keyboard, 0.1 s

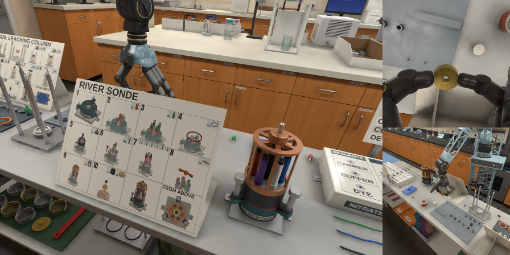R -162 315 732, -1 100 0, 98 1 -21, 34, tips 0 -30 158, 30 108 170, 0 27 159, -30 106 171. Base. Camera 480, 3 51 86, 100 -6 0

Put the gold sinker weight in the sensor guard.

> d15 r7 s5 x15
